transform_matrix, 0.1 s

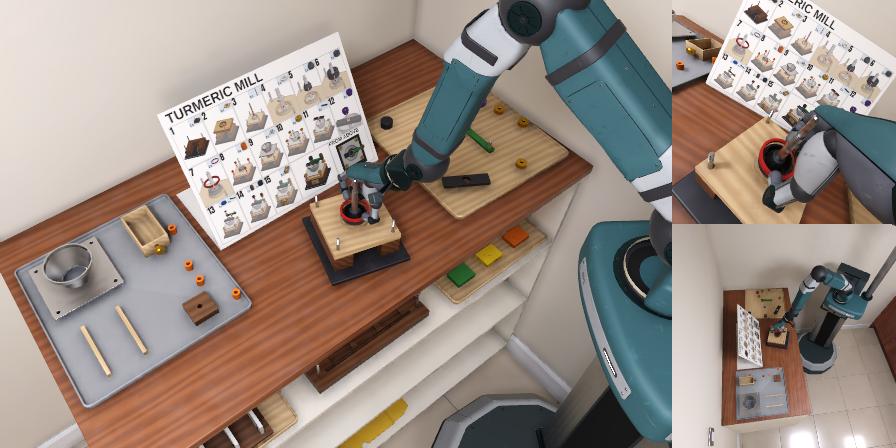R 468 -318 95, 19 13 -97, 53 -85 -1, 31, tips 15 15 109, 15 79 111, 6 44 67. Base. Camera 516 454 1029, -1 -62 -78, -100 3 -1
matrix: 0.826 0.529 0.193 0.468 0.514 -0.848 0.128 -0.318 0.231 -0.006 -0.973 0.095; gripper: 0.031; thumb: 0.015 0.015 0.109; index: 0.015 0.079 0.111; middle: 0.006 0.044 0.067
base: 0.000 0.000 0.000

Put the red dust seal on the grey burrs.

matrix: 0.826 0.530 0.193 0.468 0.514 -0.848 0.128 -0.318 0.231 -0.006 -0.973 0.093; gripper: 0.029; thumb: 0.016 0.016 0.109; index: 0.016 0.077 0.111; middle: 0.006 0.044 0.066
